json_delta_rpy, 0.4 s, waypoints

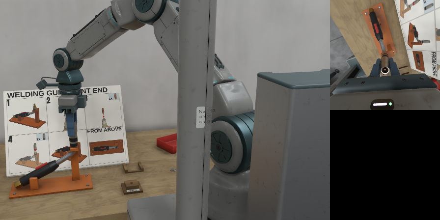R 546 327 987, 0 1 -100, 97 -25 0, 24. Base. Camera -571 330 1373, 93 -25 -28, -26 -97 1

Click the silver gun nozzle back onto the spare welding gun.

{"arm": {"position": {"x": 0.1, "y": -0.2, "z": 5.9}, "rotation": {"roll": -0.5, "pitch": 0.1, "yaw": 0.0}, "grip": 0.42}}
